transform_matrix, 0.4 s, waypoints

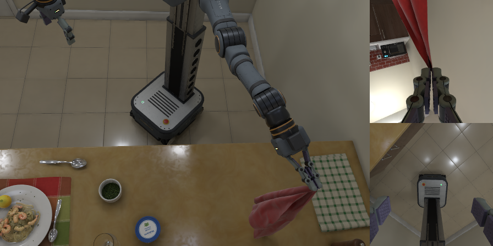R 608 27 502, 0 0 -100, 0 -100 0, 106. L 499 903 564, 25 91 -34, -91 34 24, 1. Camera 918 759 1295, -39 -24 -89, -66 75 8
right matrix: 1.000 0.001 -0.002 0.608 0.001 -1.000 -0.002 0.027 -0.002 0.002 -1.000 0.502; gripper: 0.106
left matrix: -0.336 -0.908 0.249 0.499 -0.252 0.341 0.906 0.903 -0.907 0.242 -0.344 0.564; gripper: 0.001

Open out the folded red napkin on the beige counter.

right matrix: 1.000 0.001 -0.002 0.607 0.001 -1.000 -0.002 0.027 -0.002 0.002 -1.000 0.502
left matrix: -0.336 -0.908 0.248 0.498 -0.252 0.341 0.906 0.902 -0.907 0.242 -0.344 0.565; gripper: 0.002
